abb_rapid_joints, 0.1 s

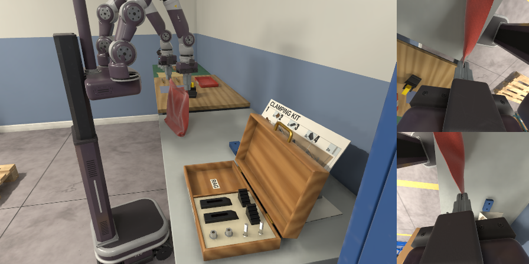R joints 4 21 3 133 0 24 -94, 348 -211 268, -2 0 -100, 100 0 -2, 1. L joints -25 9 30 110 1 31 -66, 352 52 271, -1 0 -100, -100 0 1, 2. Torso joints 877. Base. Camera -162 -1335 572, 41 82 -40, 89 -46 -1
T_ROB_R: MoveAbsJ [4.1,21.2,3.3,132.9,-0.3,23.6,-94.0], vmax, fine, tool0;
T_ROB_R: g_MoveTo 1.5;
T_ROB_L: MoveAbsJ [-24.9,8.7,30.4,109.9,0.7,31.1,-65.8], vmax, fine, tool0;
T_ROB_L: g_MoveTo 2.4;
Set_torso [877.5];
Set_base [0.0,0.0,0.0];

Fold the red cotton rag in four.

T_ROB_R: MoveAbsJ [3.7,28.1,3.7,125.9,-0.3,22.9,-93.6], vmax, fine, tool0;
T_ROB_R: g_MoveTo 0.0;
T_ROB_L: MoveAbsJ [-22.7,15.6,30.3,103.4,0.3,30.2,-67.7], vmax, fine, tool0;
T_ROB_L: g_MoveTo 0.0;
